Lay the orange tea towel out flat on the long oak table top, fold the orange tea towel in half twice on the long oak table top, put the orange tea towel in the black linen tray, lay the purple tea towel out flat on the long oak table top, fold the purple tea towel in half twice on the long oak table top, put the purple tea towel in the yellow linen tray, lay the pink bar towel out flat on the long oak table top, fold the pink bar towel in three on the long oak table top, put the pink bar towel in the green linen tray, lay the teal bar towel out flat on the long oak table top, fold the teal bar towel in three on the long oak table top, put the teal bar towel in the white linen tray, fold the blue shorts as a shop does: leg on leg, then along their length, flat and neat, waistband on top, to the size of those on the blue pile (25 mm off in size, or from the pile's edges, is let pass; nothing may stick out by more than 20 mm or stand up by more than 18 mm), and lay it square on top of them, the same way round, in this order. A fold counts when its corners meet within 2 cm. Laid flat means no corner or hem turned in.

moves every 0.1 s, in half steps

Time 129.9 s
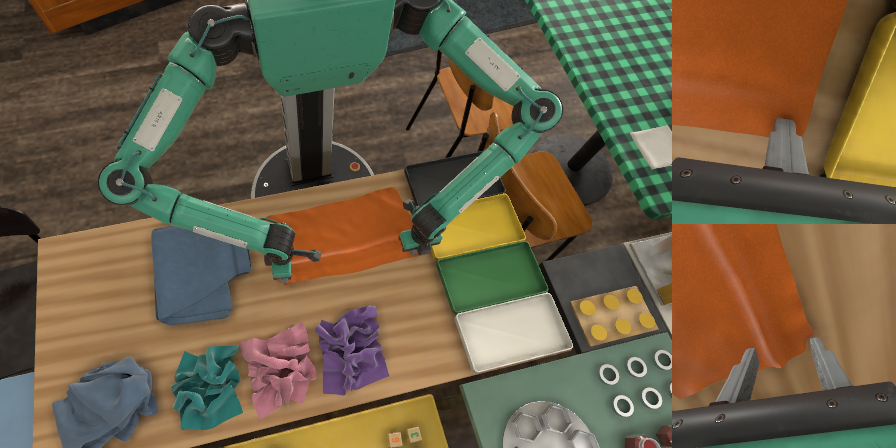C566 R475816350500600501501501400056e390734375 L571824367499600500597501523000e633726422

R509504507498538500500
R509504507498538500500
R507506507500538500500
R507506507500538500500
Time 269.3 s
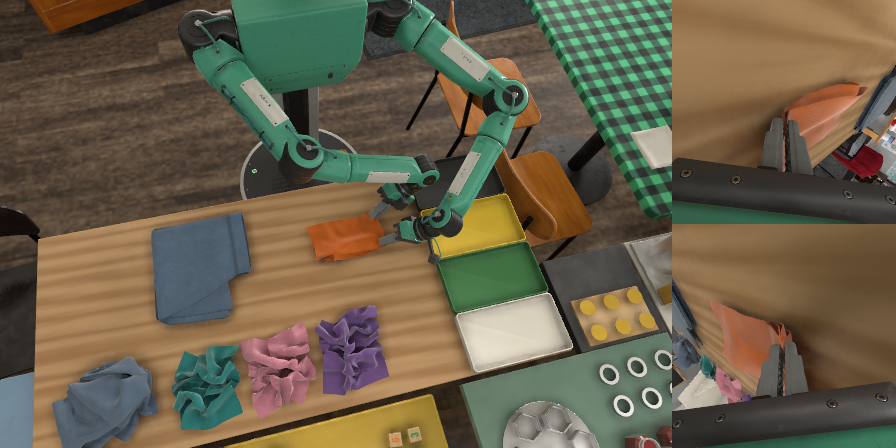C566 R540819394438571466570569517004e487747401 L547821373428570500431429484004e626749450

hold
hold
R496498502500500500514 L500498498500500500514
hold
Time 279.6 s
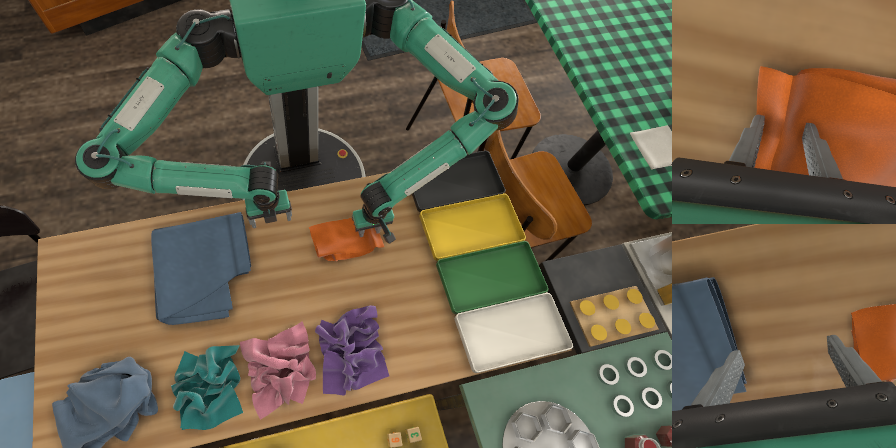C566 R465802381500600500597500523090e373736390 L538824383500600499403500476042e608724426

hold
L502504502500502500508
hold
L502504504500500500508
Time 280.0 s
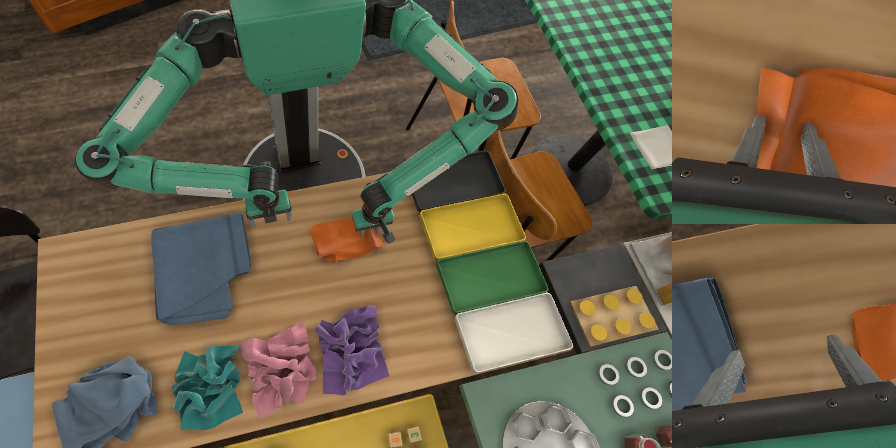C566 R465802381500600500597500523090e373736390 L538824383500600499403500477039e608724426

hold
L500504502502500500508
hold
L502506502500500500508
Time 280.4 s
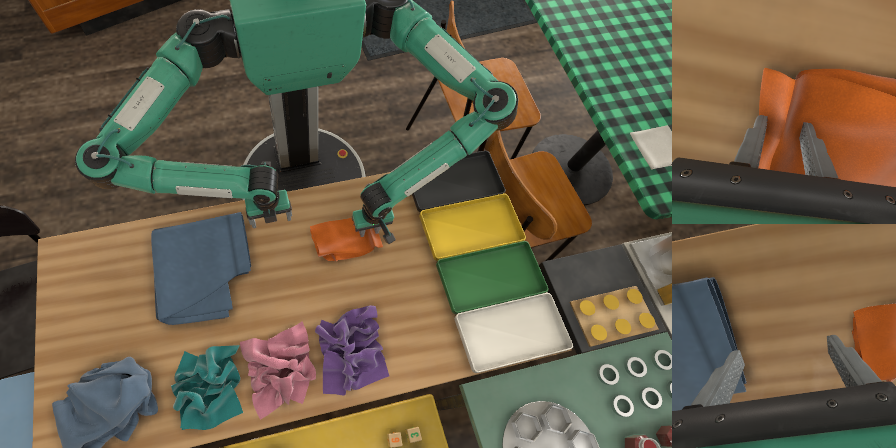C566 R465802381500600500597500523090e373736390 L538824383500600500403500477036e608725425

hold
L502504504500500500508
hold
L500506502500500500508
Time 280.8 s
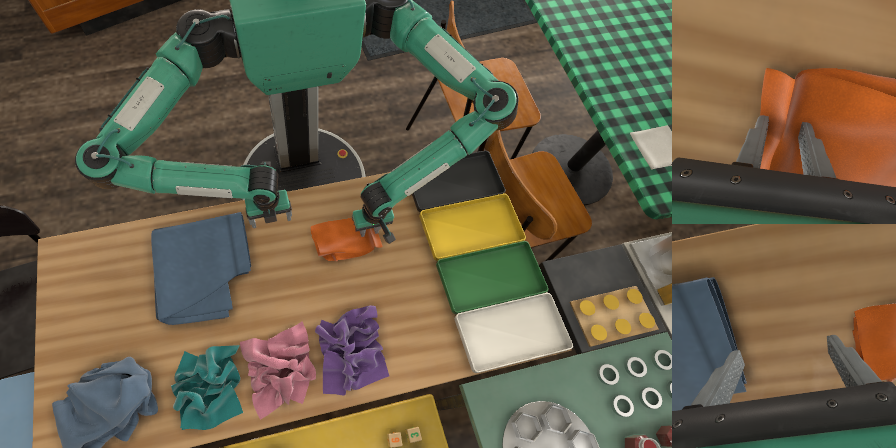C566 R465802381500600500597500523090e373736390 L538824383500600500403500476033e608724426

hold
L502504504500500500508
hold
L502506502500500500508
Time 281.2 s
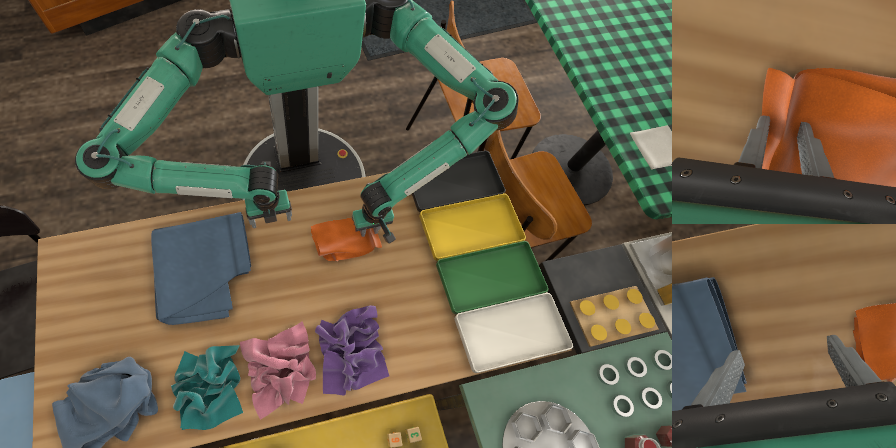C566 R465802381500600500597500523090e373736390 L538824383500600499403500476030e608724426

hold
L500504502500500500508
hold
L502506502500500500508
hold
L502506504502500500508
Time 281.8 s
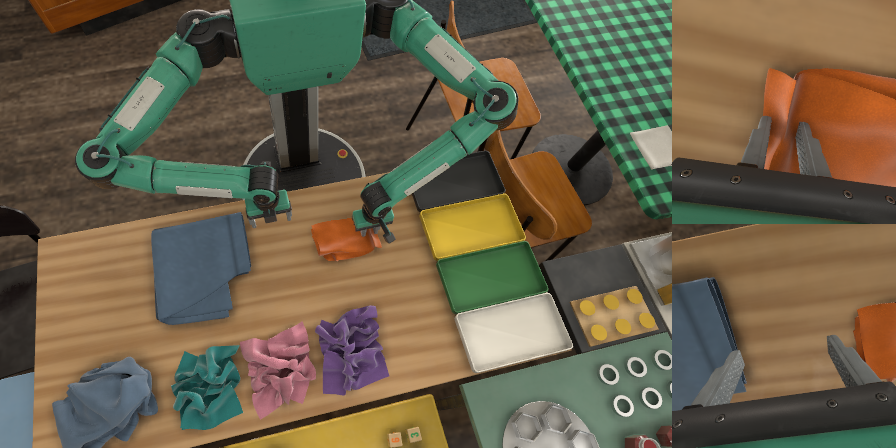C566 R465802382500600500597500523090e373736390 L538824383500600499403500476028e608724426

hold
L500506502500500500508
hold
hold
hold
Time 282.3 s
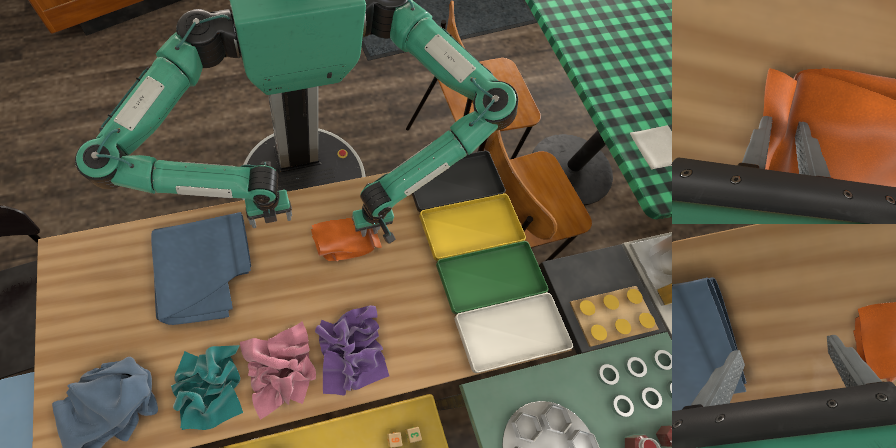C566 R465802382500600500597500523090e373736390 L538824383500600500403500476026e608725426

L502506504500500500504
hold
L502506502500500500504
hold
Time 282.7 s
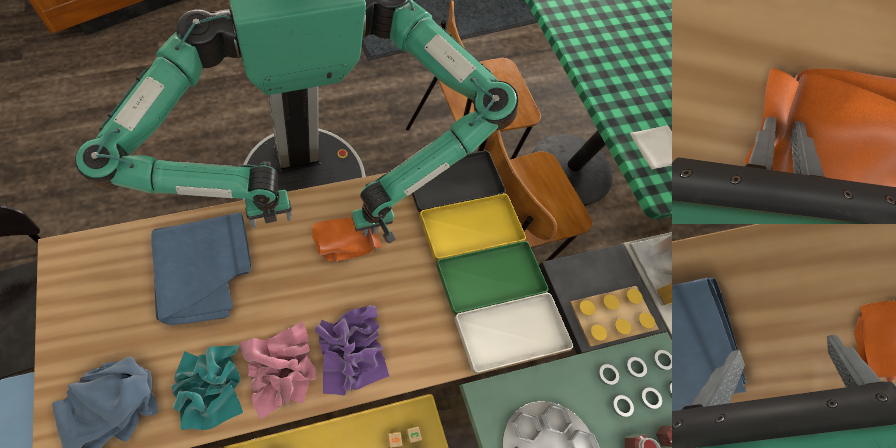C566 R465802381500600500597500523090e373736390 L538824383500600499403500476017e608724426

L502508504502500500504
hold
L502508504500500500504
hold
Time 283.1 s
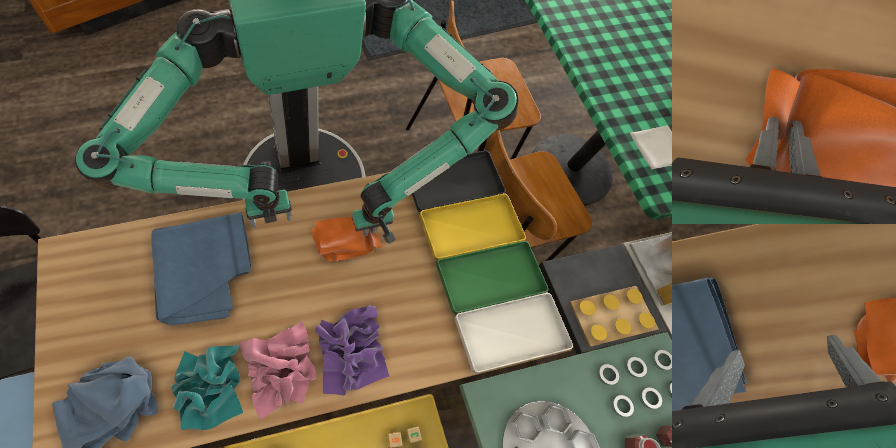C566 R465802381500600500597500523090e373736390 L538824383500600499403500476013e608724426

L502508504502502500504
hold
hold
L498486504
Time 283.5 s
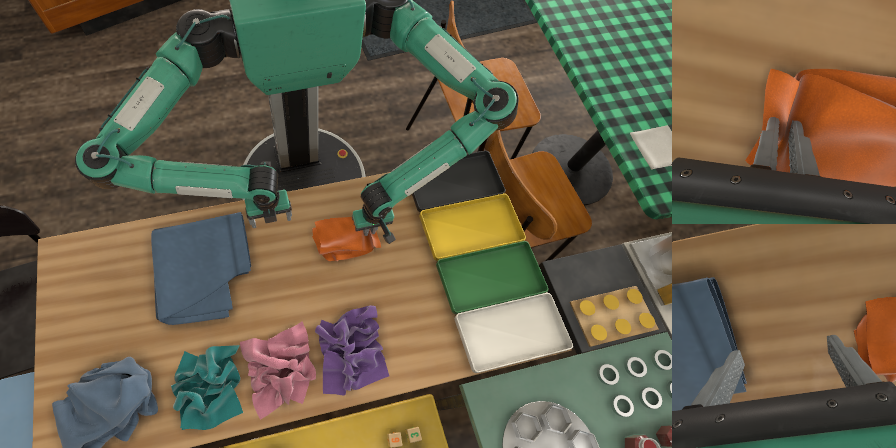C566 R465802381500600500597500523090e373736390 L538824383500600500403500477012e608724426

L496464504
L492448499500500500504
L490444499500500500504
L490444499
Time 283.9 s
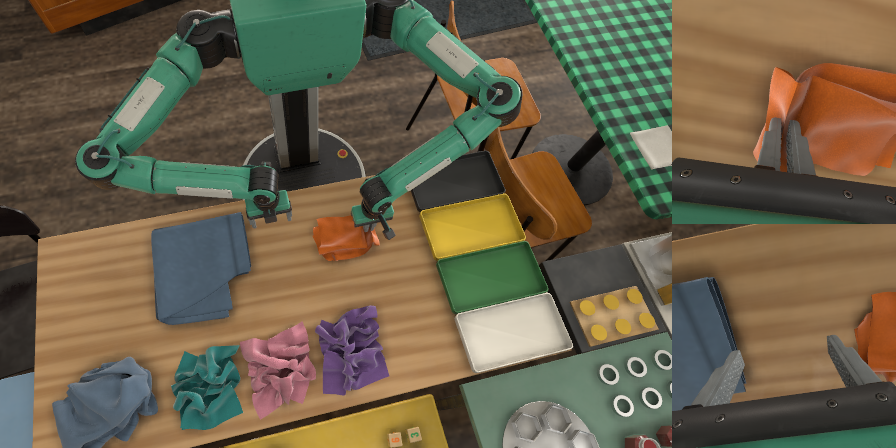C566 R465802381500600500597500523090e373736390 L536815382500600500403500477007e608720426

L492444499500500500504e496466500
L494442501
L496440504
L500442504
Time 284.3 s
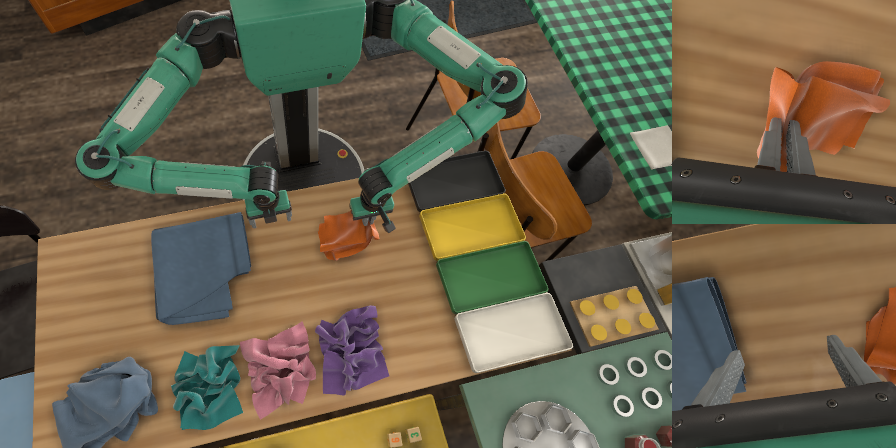C566 R465802381500600500597500523090e373736390 L535802382500600500403500477007e609712427

L502442502
L500440502
L500444500
L500466500
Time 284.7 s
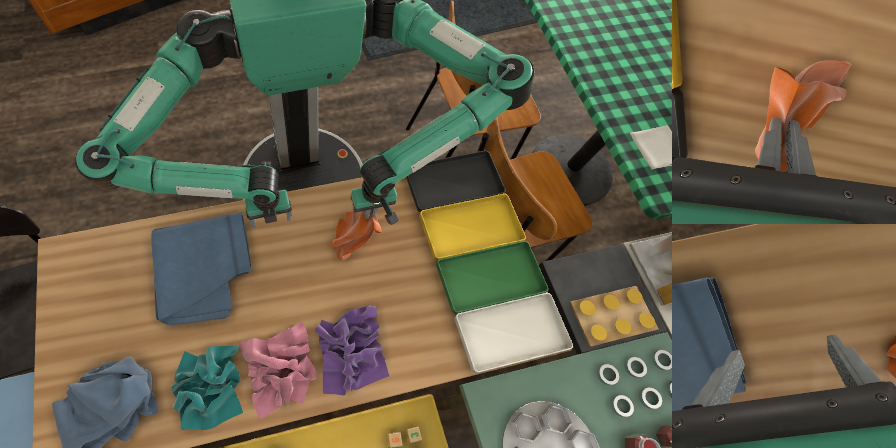C566 R465802381500600500597500523090e373736390 L535790382500600500403500477007e610706429

L500486502
hold
hold
hold
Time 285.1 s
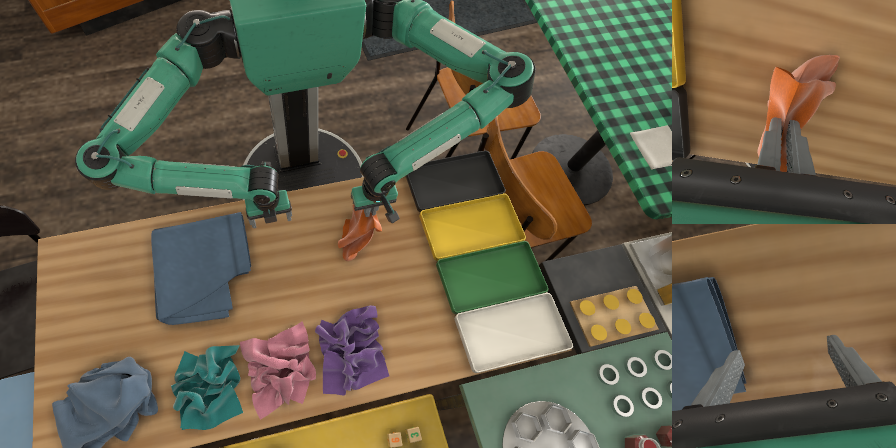C566 R465802381500600500597500523090e373736390 L535789382500600500403500477007e610706430

hold
L502500502
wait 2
L500500502
hold
